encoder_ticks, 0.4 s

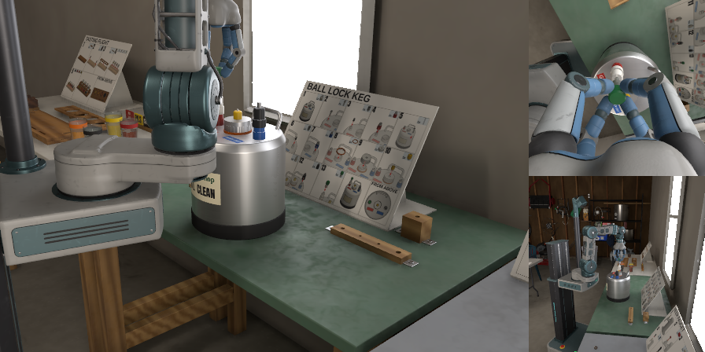R joints 29 -89 -1 99 -1 82 110, 365 195 342, 0 0 -100, 65 -76 0, 19, tips 0 -19 156, 19 0 157, 0 19 157, -19 0 157. Torso joints 593. Base. Camera -64 -1020 554, 39 86 -34, 91 -41 1
2382,1038,2037,3173,2035,2985,3298,19,0,-19,156,19,0,157,0,19,157,-19,0,157,593,0,0,2048

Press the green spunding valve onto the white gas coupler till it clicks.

2390,1030,2046,3209,2038,2939,3295,5,0,-3,147,-10,1,139,0,-8,140,9,1,140,593,0,0,2048
